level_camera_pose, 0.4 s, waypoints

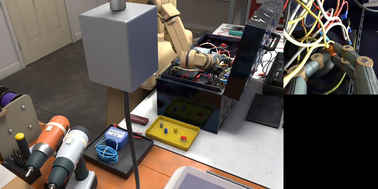R 302 505 955, 73 42 53, 44 -89 11, 1, tips 0 -9 122, 10 8 124, -10 6 123. Camera 647, -3 54 84, 100 5 0
R576626489573542553544411511001t500500500i500500500m500500500

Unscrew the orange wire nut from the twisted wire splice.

R576626489573543553544411511000t500505498i500493497m500499500
